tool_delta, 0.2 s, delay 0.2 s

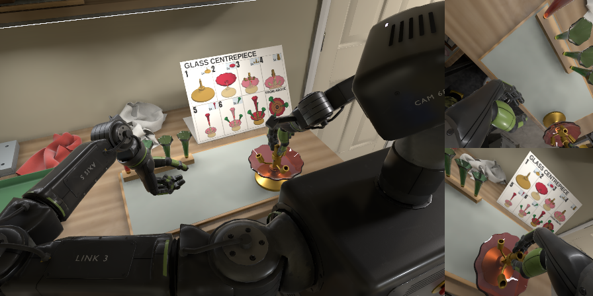R 163 564 682, 0 100 -1, -36 1 93, 12, tips 15 34 124, 24 59 125, 6 62 125, -10 41 58, -22 41 53. L -109 545 556, 83 41 38, 37 -91 17, 22, tips 15 -28 124, 24 -65 125, 6 -66 125, -10 -41 66, -21 -39 59. Base. Camera 700, 0 63 77, 100 0 0

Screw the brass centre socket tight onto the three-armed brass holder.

R500501500499499603488t501511497i499493498m500494498r500501498l500501498 L500499500500500500501t500501500i500501500m500500500r500500500l499500499 B500500500
